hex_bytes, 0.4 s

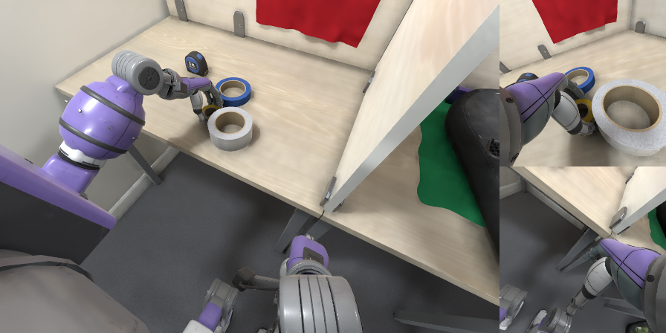R 80 464 40, -11 97 -20, 46 23 86, 96, tips 15 -12 123, 21 106 124, 4 106 125, -13 107 122. L -104 414 436, 29 95 -7, -37 5 -93, 53, tips 15 -12 124, 21 -78 125, 4 -82 125, -12 -78 122. Camera 435, 0 85 53, 100 0 0

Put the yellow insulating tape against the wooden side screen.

8008008008008008000008008008008008008008008008008008008009DC7185AA7FB7FF81A9BB800800800800800800800800800800800800
